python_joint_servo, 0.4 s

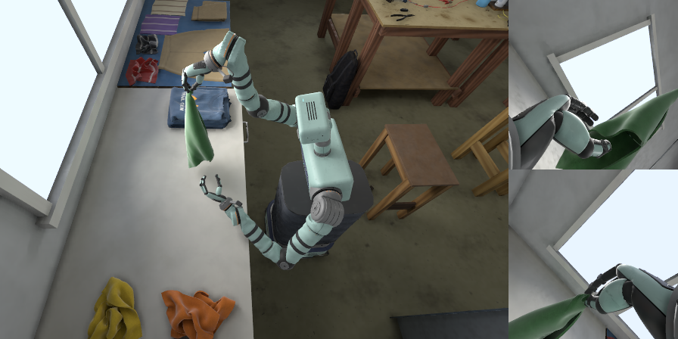R joints 136 12 21 49 45 -149 67, 602 -93 1335, 26 0 -97, 97 0 26, 0, tips 10 38 103, 18 48 104, 3 39 103. L joints 37 29 -21 113 53 -3 87, 561 47 986, 9 -90 43, -98 -14 -10, 36, tips 13 -15 105, 17 -64 106, 3 -64 106. Torso joints 131. Base. Camera 475 600 1932, -9 -53 -85, -100 7 6
right.servo_j([2.372, 0.203, 0.364, 0.855, 0.778, -2.600, 1.168])
right.gripper.move(0.000)
right.move_thumb(0.010, 0.038, 0.103)
right.move_index(0.018, 0.048, 0.104)
right.move_middle(0.003, 0.039, 0.103)
left.servo_j([0.644, 0.505, -0.368, 1.966, 0.928, -0.050, 1.520])
left.gripper.move(0.036)
left.move_thumb(0.013, -0.015, 0.105)
left.move_index(0.017, -0.064, 0.106)
left.move_middle(0.003, -0.064, 0.106)
torso.move(0.131)
base.move(0.000, 0.000, 0.000)

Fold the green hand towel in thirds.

right.move_thumb(0.018, 0.068, 0.083)
right.move_index(0.017, 0.029, 0.094)
right.move_middle(0.004, 0.033, 0.099)
left.servo_j([0.725, 0.539, -0.509, 1.875, 0.964, 0.163, 1.566])
left.gripper.move(0.037)
left.move_thumb(0.012, -0.015, 0.105)
left.move_middle(0.004, -0.064, 0.106)
